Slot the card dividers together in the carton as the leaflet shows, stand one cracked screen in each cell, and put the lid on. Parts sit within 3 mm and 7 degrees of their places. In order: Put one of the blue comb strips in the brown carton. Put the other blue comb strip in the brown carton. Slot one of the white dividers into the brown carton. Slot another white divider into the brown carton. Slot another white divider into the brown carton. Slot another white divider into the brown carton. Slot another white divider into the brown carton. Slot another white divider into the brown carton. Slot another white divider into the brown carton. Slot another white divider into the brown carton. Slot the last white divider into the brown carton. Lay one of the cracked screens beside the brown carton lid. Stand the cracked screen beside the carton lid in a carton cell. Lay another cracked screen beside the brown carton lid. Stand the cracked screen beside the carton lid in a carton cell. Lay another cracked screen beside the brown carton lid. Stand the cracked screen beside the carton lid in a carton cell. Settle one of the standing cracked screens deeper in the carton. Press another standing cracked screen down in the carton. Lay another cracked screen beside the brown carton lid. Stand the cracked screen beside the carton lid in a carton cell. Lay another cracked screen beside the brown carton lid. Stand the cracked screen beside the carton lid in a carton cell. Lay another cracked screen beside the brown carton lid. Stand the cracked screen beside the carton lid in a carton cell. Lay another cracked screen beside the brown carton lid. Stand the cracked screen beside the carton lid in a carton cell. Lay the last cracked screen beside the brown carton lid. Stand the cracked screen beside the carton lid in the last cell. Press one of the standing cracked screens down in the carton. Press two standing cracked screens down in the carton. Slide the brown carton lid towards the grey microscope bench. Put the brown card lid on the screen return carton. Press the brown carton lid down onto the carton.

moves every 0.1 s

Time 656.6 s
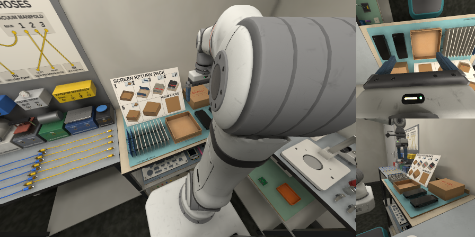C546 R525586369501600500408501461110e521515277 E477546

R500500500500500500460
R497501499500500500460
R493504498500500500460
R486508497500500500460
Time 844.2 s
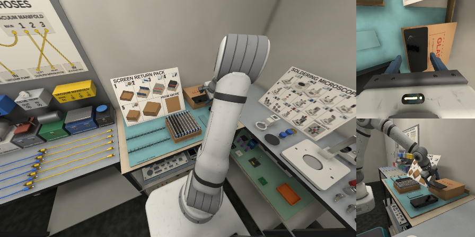C546 R544628423479585548466448578077e535526321 E477546

R502500495516500508500
R501500495516500508500
R502501496517500507500
R502501497517500507494
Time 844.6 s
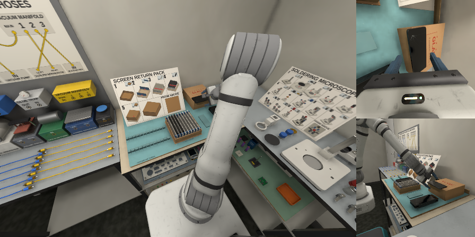C546 R545628421471570565473428564077e537525318 E477546

R502500498517500507500
R501500498517500507500
R501500498517500507494
R501501498517500507500
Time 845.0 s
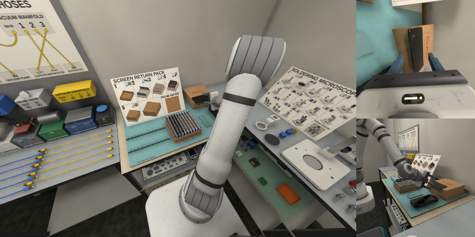C546 R545628420465549580481413545067e542527321 E477546

R501501499517500507494
R501501499517500507500
R501501500516500506494
R500500501515500506500
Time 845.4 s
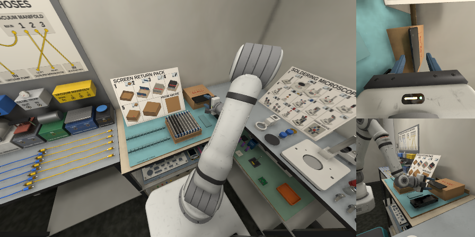C546 R546629419462526589490403524055e548533328 E477546

R499500501512500505494
R499501502508500504500
R498501505504500502494
R496501507502500501500
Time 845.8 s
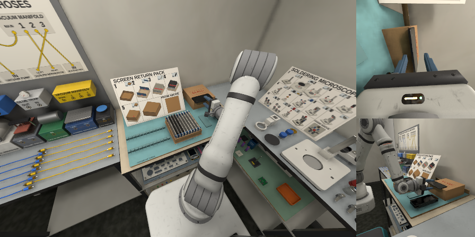C546 R546629420461512591496401512043e551538334 E477546

R497500505501500500494
R499500502
hold
hold
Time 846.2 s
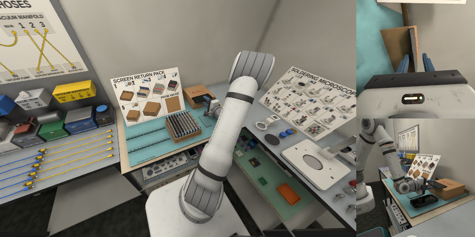C546 R545629422461512591496401511037e551538335 E477546

R500500500500500500494
hold
R500500500500500500494
hold
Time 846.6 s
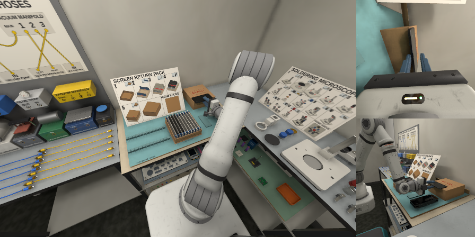C546 R545630422461512591496401511025e551538335 E477546

R500500500500500500494
hold
R500500500500500500494
hold
